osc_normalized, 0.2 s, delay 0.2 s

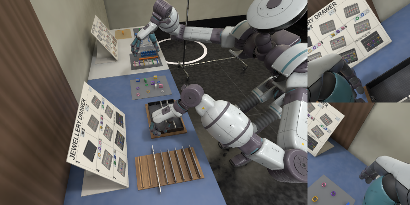R 746 -274 234, 0 0 -100, 100 0 0, 119, tips 21 -14 152, 30 130 154, 6 130 155. L 810 200 61, 4 -1 -100, -99 13 -4, 11, tips 21 -42 153, 30 -73 155, 6 -74 154. Base. Camera 966 719 742, -17 -71 -68, -96 28 -5

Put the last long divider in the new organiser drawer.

[0.000, 0.000, 0.000, 0.000, 0.000, 0.000, -1.00, 0.000, 0.000, 0.000, 0.000, 0.000, 0.000, 0.000, 0.000, 0.000, 0.133, 0.274, 0.000, 0.003, 0.022, -0.005, 0.83, 0.000, 0.000, 0.000, 0.000, 0.000, 0.000, 0.000, 0.000, 0.000, 0.000, 0.000, 0.000]
